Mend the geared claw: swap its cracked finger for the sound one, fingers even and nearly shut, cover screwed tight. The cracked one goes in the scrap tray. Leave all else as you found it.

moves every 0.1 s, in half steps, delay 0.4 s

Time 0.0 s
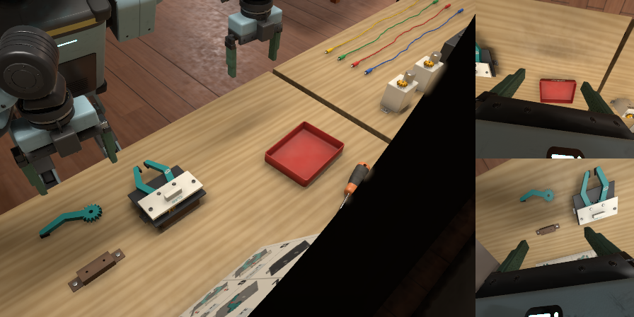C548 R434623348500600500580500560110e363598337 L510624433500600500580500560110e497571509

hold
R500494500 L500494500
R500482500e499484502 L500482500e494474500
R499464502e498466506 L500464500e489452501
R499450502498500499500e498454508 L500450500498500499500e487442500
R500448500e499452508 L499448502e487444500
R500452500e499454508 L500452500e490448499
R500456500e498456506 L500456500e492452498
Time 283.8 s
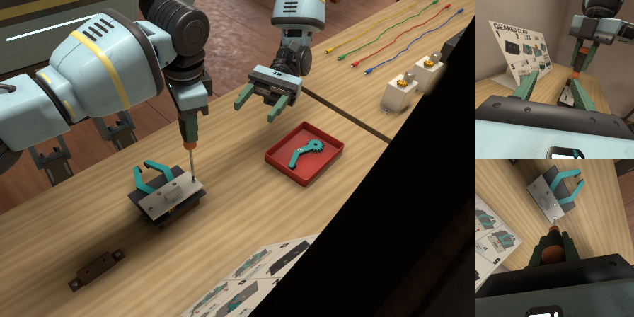C548 R478624376499600500462500592029e419580328 L509624392453500412412500547066e533561484

R499502502
R497504501
R498506499
R501508498
R501508498
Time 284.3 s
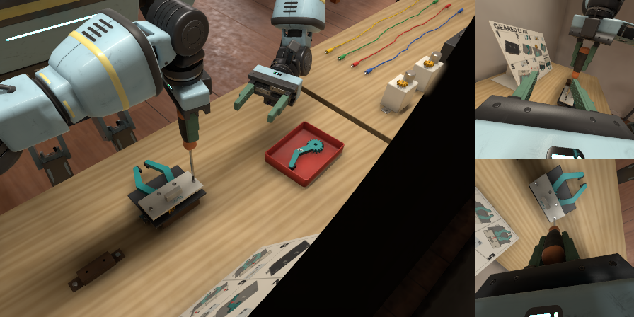C548 R478624376500600500453500588029e419580328 L509624392453500412412500547066e533561484

hold
R499504497
hold
hold
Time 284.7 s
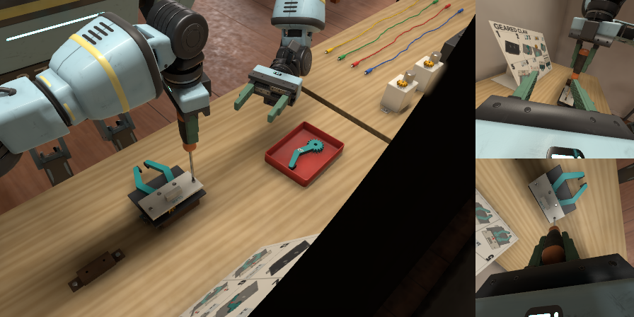C548 R478626376500600500453500588029e418581328 L509624392453500412412500547066e533561484

hold
R498504499498520499500
R498504499498546499500
R501504496499574502500
R501504496499596502500
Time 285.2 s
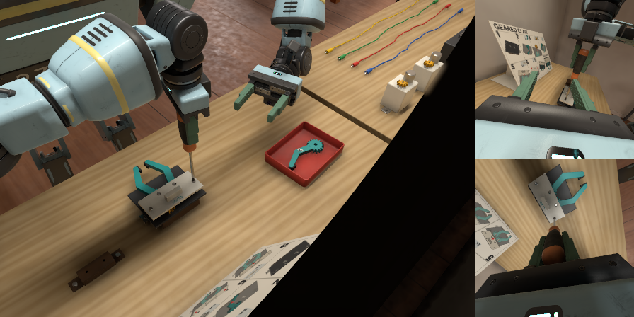C548 R478626376500600501453499588029e418581327 L509624392453500412412500547066e533561484

R497504497500606500500
R496504499498606499500
R501504498499606502500
R500504500499608502500
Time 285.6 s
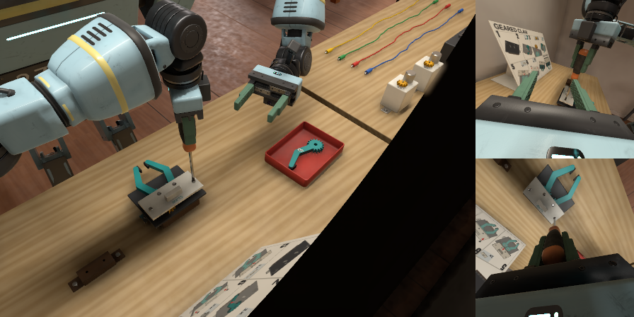C548 R478626376500600500482500598029e418581327 L509624392453500412412500547066e533561484

R496504499500608500500
R498504499500608500500
R498504499500608500500
R498504499500608500500
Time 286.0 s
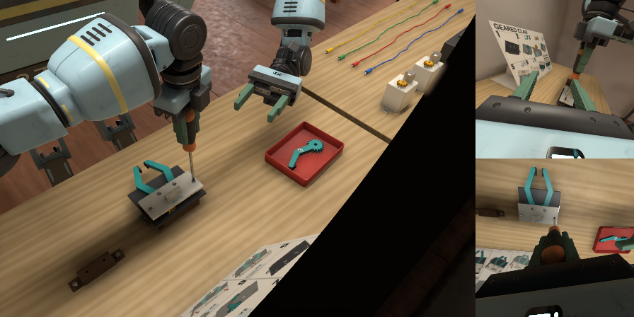C548 R478626376501600500556499583029e418581327 L509624392453500412412500547066e533561484

R497504501500606500500
R497504501500606500500
R497504501500606500500
R498504499502608501500
